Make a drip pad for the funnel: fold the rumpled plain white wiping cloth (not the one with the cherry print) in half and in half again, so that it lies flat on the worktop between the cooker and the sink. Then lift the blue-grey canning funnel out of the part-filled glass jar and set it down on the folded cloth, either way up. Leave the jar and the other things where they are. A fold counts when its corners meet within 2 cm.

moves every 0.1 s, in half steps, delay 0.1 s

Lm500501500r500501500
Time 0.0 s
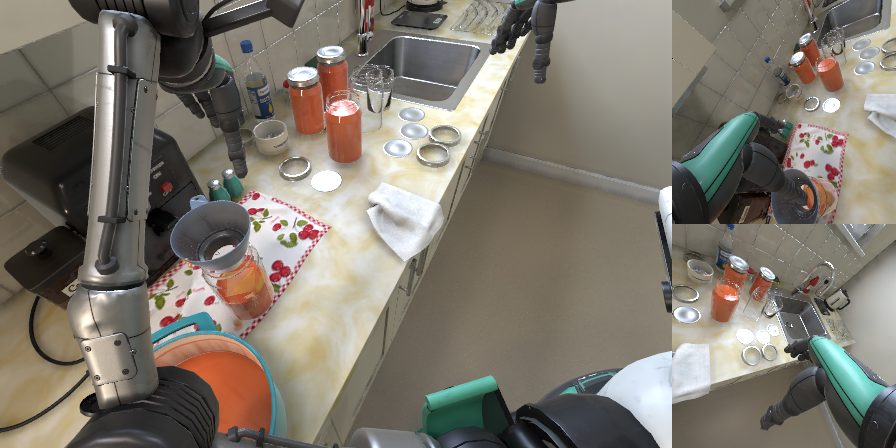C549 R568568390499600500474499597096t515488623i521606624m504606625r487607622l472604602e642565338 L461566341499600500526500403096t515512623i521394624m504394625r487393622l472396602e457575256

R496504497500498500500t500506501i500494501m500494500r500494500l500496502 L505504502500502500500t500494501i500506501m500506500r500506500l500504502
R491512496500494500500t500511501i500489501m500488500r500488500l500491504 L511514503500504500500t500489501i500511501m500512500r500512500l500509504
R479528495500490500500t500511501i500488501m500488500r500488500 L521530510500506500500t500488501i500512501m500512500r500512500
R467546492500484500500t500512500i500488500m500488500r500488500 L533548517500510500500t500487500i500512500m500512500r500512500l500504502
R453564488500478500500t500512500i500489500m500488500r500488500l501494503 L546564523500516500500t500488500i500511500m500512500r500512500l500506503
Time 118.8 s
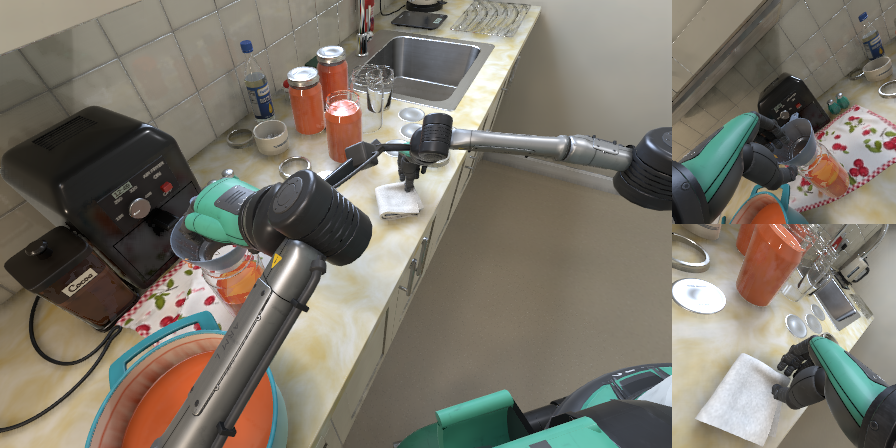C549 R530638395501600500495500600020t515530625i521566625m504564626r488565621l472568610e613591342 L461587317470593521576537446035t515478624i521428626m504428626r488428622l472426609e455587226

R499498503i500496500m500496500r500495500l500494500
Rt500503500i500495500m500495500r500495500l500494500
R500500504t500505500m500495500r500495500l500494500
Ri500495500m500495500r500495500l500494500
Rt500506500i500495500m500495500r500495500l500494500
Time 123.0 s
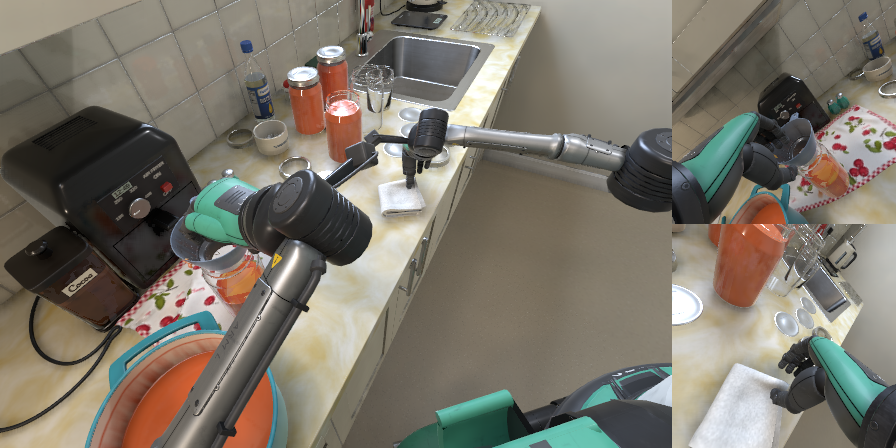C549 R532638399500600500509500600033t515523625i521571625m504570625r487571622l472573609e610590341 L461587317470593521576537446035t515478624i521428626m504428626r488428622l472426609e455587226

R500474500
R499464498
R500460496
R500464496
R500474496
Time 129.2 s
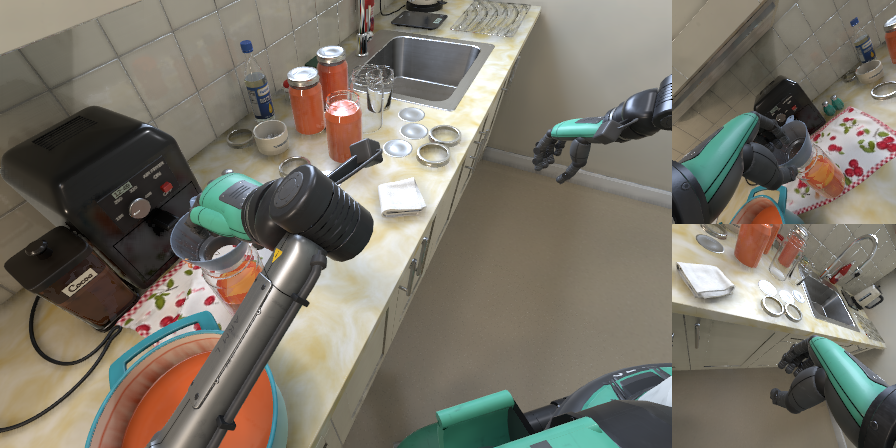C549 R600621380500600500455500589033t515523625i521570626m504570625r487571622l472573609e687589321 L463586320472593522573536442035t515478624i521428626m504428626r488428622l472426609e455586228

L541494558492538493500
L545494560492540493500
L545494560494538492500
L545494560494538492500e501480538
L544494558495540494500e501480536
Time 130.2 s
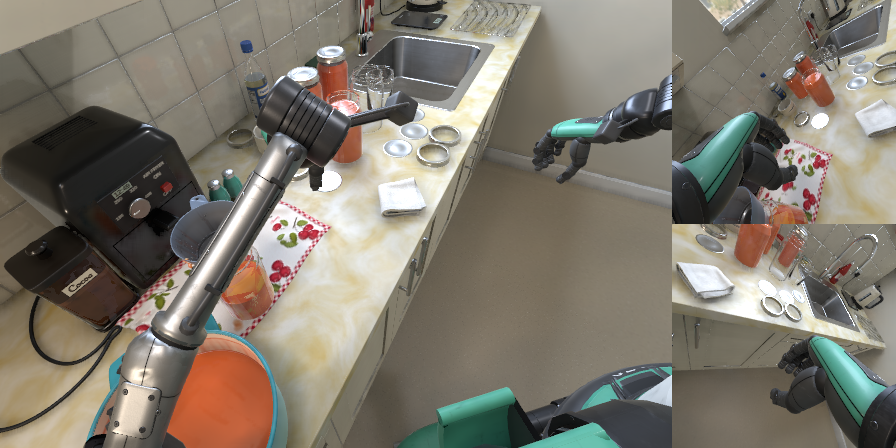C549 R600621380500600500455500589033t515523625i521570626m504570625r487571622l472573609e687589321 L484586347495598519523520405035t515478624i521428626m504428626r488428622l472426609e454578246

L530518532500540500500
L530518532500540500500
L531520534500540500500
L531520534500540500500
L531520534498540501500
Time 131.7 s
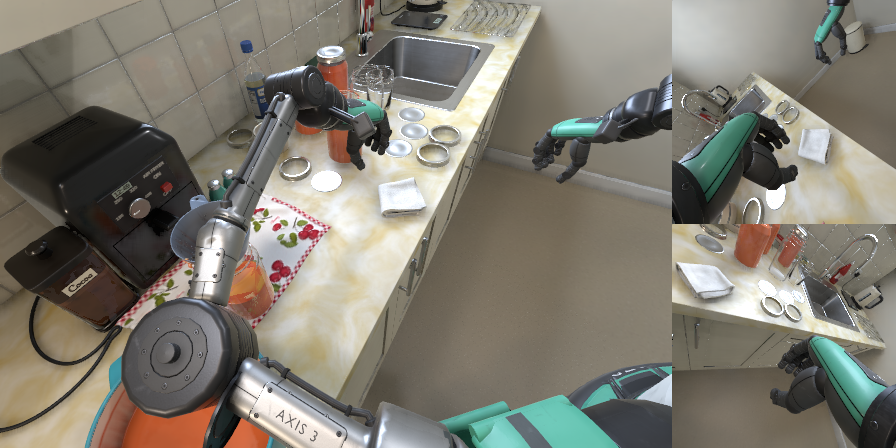C549 R600621380500600500455500589033t515523625i521570626m504570625r487571622l472573609e687589321 L509601373510599510427515433035t515478624i521428626m504428626r488428622l472426609e461580276

L521544518501540497500
L516556514501540497500
L514564509501538497500
L512570505503538496500
L511572503502540495500
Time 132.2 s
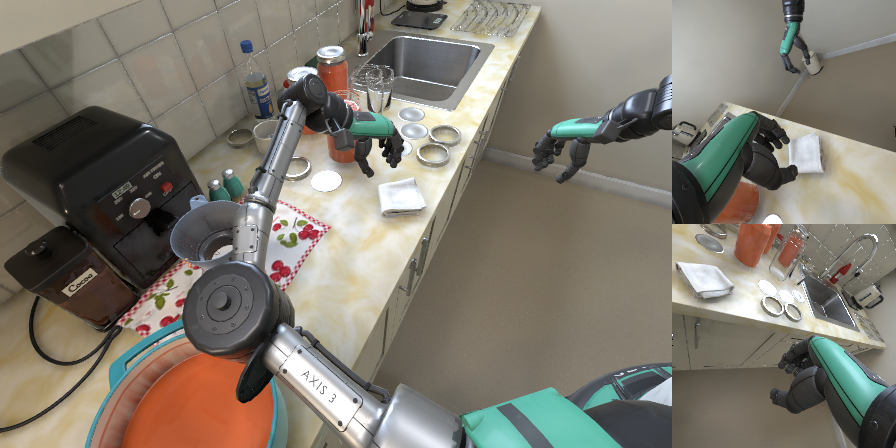C549 R600621381500600500455500589033t515523625i521570626m504570625r487571622l472573609e687589321 L514613377515599505409516463035t515478624i521428626m504428626r488428622l472426609e468586288

L511570503502540495500
L511564503503536496500
L508554503501530497500
L505538502501522497500e525508523
L504524500502514499500
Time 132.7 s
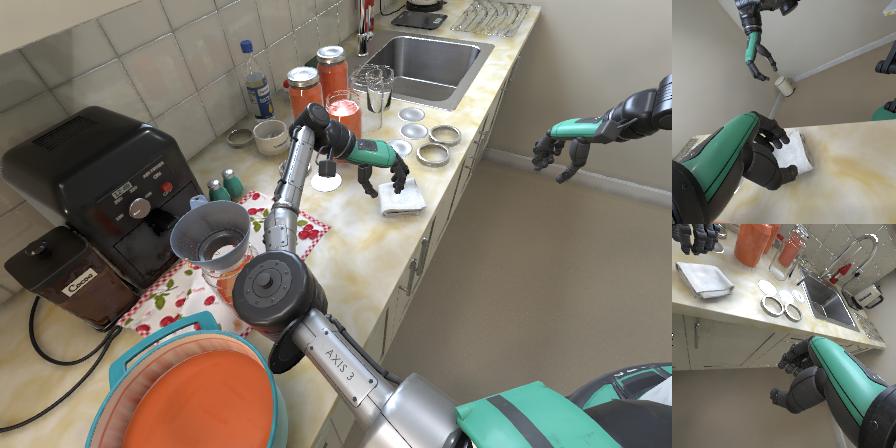C549 R600621381500600500455500589033t515523625i521570626m504570625r487571622l472573609e687589321 L517630378521598501402521494035t515478624i521428626m504428626r488428622l472426609e476594297

L501510502
hold
hold
hold
L500504500
L500510500498500501500
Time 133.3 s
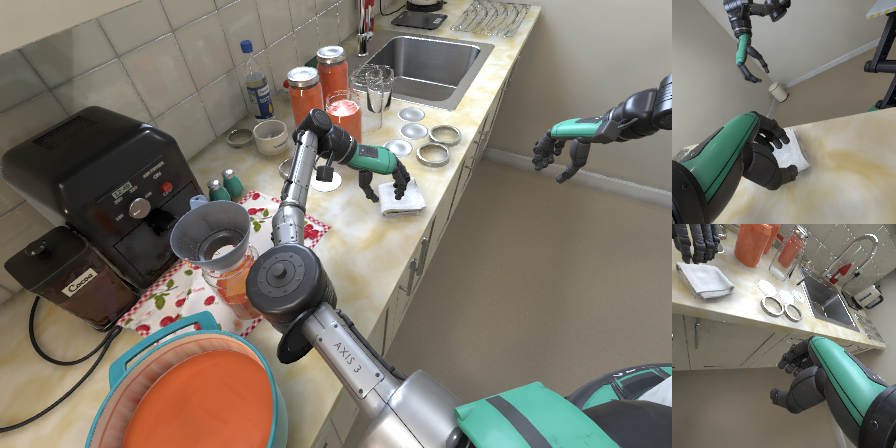C549 R600621381500600500455500589033t515523625i521570626m504570625r487571622l472573609e687589321 L517634378521598501402521500035t515478624i521428626m504428626r488428622l472426609e478595299

L500518500
L502522499
L502524499
L500524500
L500520500
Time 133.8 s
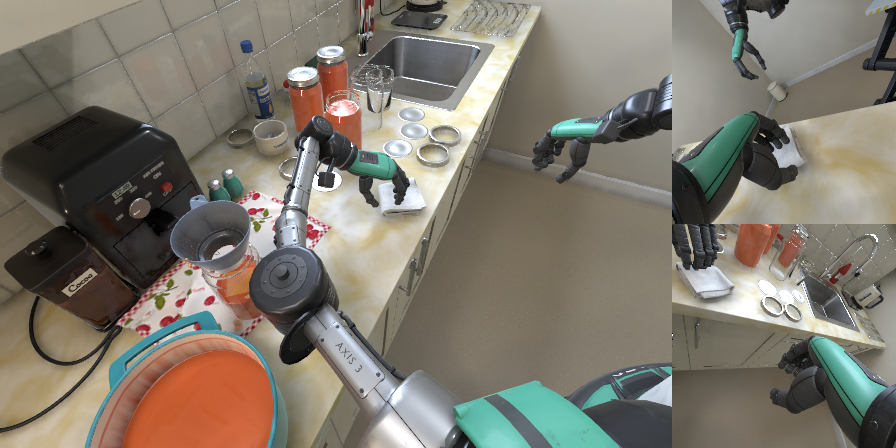C549 R600621381500600500455500589033t515523625i521570626m504570625r487571622l472573609e687589322 L517638378521598500402521500035t515478624i521428626m504428626r488428622l472426609e479596299

L500514500
L500506500
L500502500
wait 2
Lt500494500i500505500m500506500r500505500l500505500
L497500499
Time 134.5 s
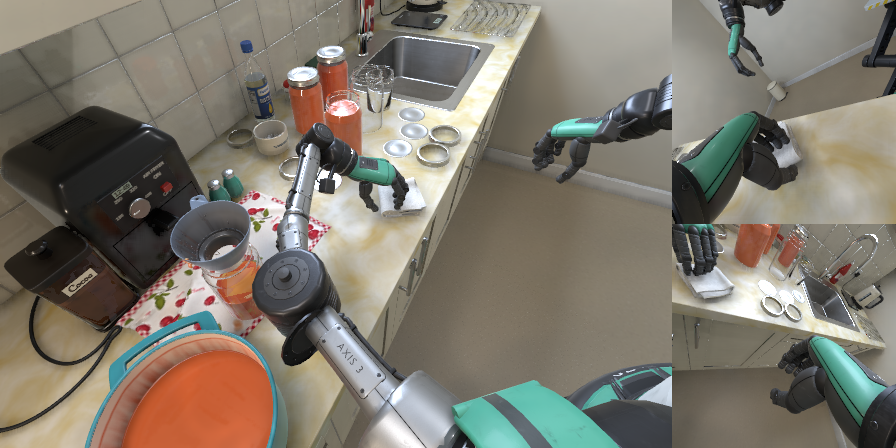C549 R600621381500600500455500589033t515523625i521570626m504570625r487571622l472573609e687589322 L517641378521598500402521500035t515478624i521429626m504428626r488428622l472426609e479598299

L496500500i500506500m500506500r500505500l500505500
L493498499t500496499i500503499m500501499r500506500l500506500
L496498500t501492498i500504499m500502499r500506500l500506500
L496498500m500502499r500505500
L497500499i500503500
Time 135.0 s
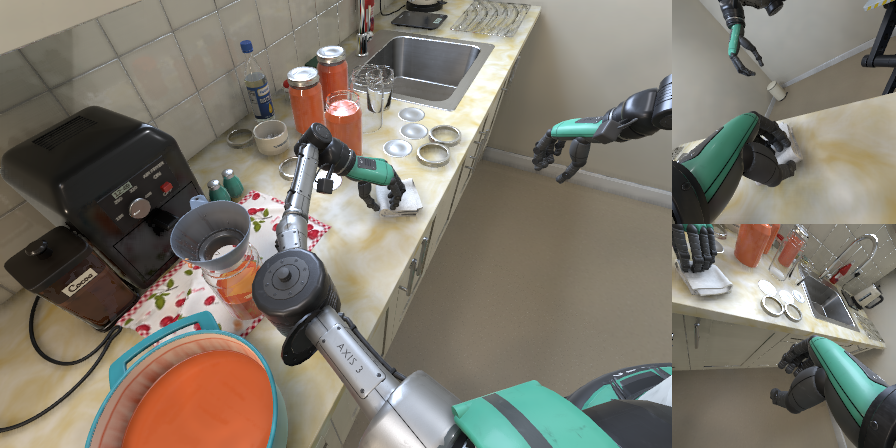C549 R600621381500600500455500589033t515523625i521570626m504570625r487571622l472573609e687589322 L517641378521598500402521500022t515471624i521435625m504434625r488436622l472434610e479598299

hold
Lr500501500l500501500
Lt500501501r500501500l500502500
hold
Lt500502501i500499500r500501500
Lr500502500l500501500
Lt500502500
L500498500501500497500
L498496501501500493500
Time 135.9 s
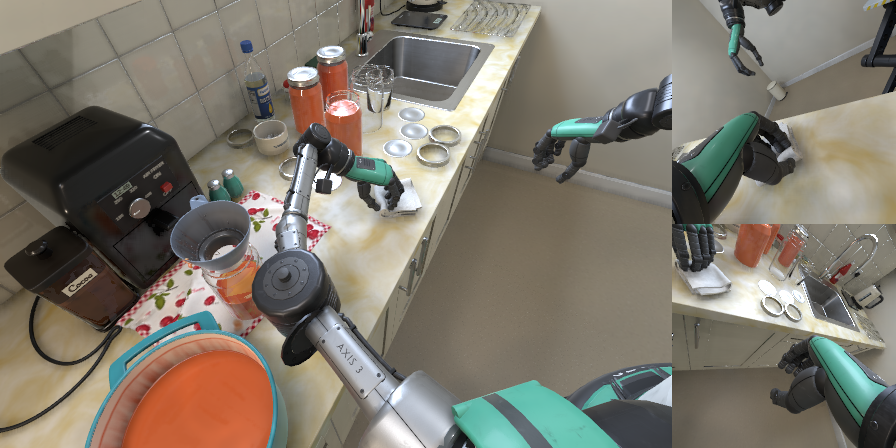C549 R600621381500600500455500589033t515523625i521570626m504570625r487571622l472573609e687589322 L516641378521598500402521500016t516468624i521437625m504436625r488441622l472439609e479598299

L496496500499500489500
L495494498500502487500
L493496495501502488500
L491498496502500490500
L491498496
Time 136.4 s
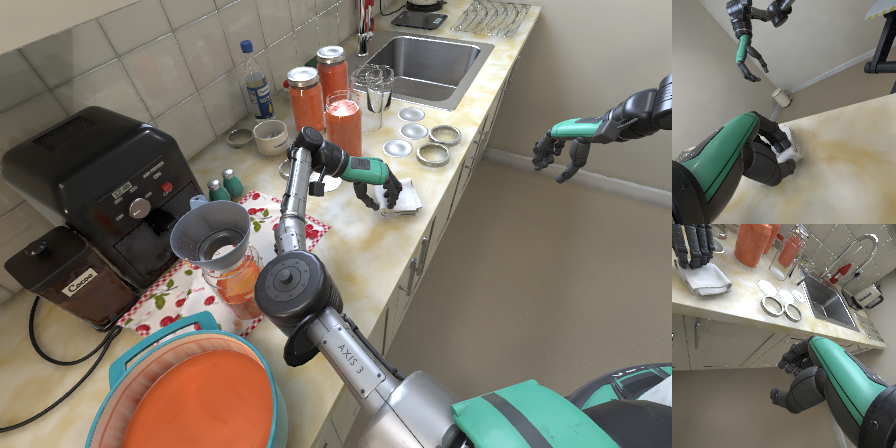C549 R600621381500600500455500589033t515523625i521570626m504570625r487571622l472573609e687589321 L515640378529596500404529501017t515469624i521437625m504436625r488442622l472440609e480599299

L492500497500500496500
hold
Lt500503501i500498501m500499501r500497500l500498500
Lr500493500l500494500
Li500499500l500494500
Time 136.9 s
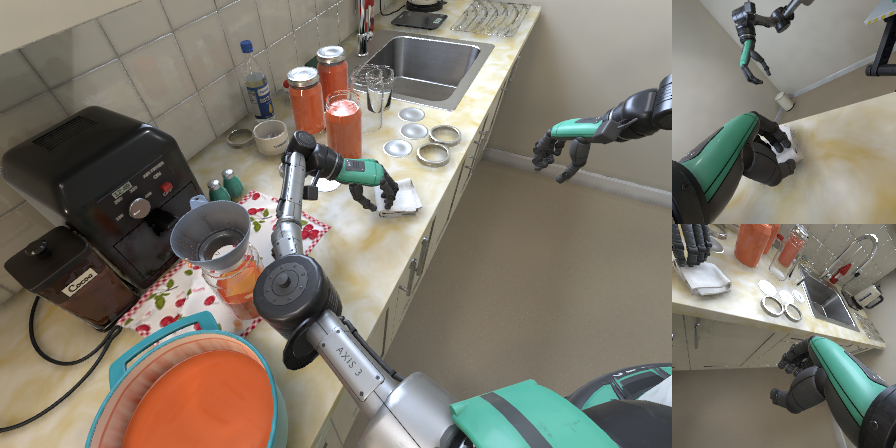C549 R600621381500600500455500589033t515523625i521570626m504570625r487571622l472573609e687589321 L514640377533595500405533501018t515469624i521436625m504436625r488441622l472439609e479600299

Ll500495500
Lr500498500
Lt500501500i500498500m500499500r500498500l500498500
L500494500499498503500t500504500i500495500m500496500r500495500l500495500
L503488501500498504500i500496500l500496500
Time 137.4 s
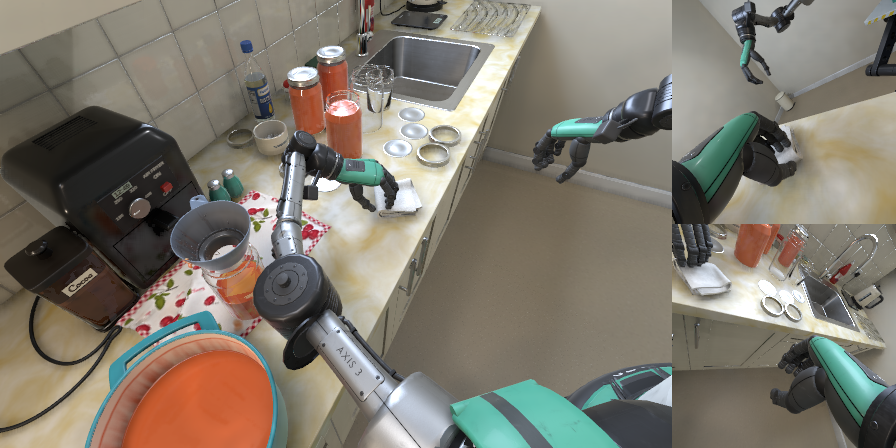C549 R600621381500600500455500589033t515523625i521570626m504570625r487571622l472573609e687589321 L514640377532595500405532501023t515472625i521434625m504435626r488434622l472432609e479600299

L503478501501496511500
L505468502499492516500
L507462505498486517500
L509464509498480517500
L512470514497474515500
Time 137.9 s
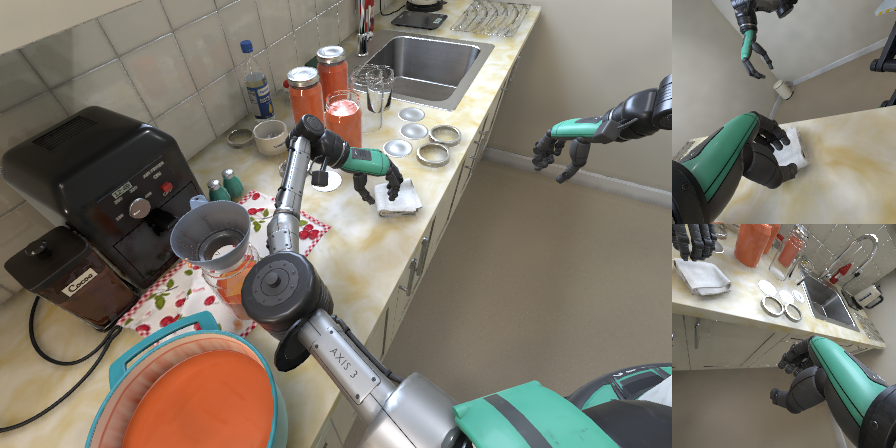C549 R600621381500600500455500589033t515523625i521570626m504570625r487571622l472573609e687589322 L515635378523597501403523495030t515475625i521431625m504431626r488430622l472428609e477596298

L514476518496470513500
L516484519496466509500
L517488520497464508500
L517490520497462508500e490480489
L517490520497462508500e493476495
